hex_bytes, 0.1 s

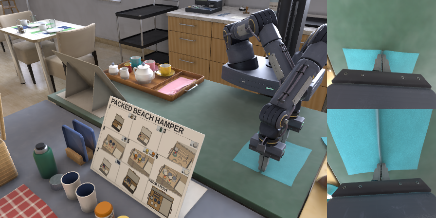R 479 696 893, -1 100 0, -76 0 65, 2. L 344 697 735, 0 100 0, -76 0 65, 2. Base. Camera 711, -2 51 86, 100 3 0

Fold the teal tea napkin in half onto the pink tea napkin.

7FF8027C9800800800FFF7FD8067C5800800800FFF800800800
